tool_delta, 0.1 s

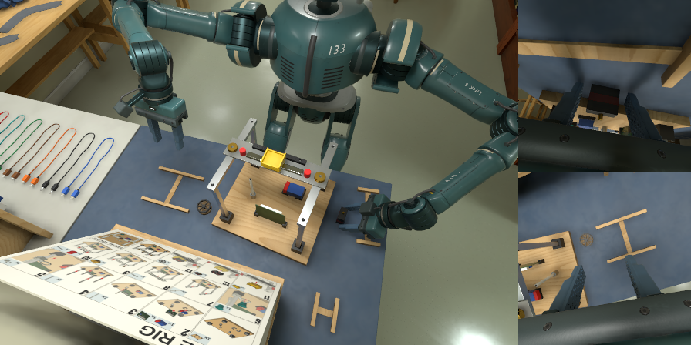R -261 543 428, -11 97 -24, -92 0 40, 56. L 212 785 307, -58 77 28, -43 0 -90, 58. Base. Camera 805, -5 86 51, 100 6 0

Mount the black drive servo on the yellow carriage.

R500500500 L500500500500500500460
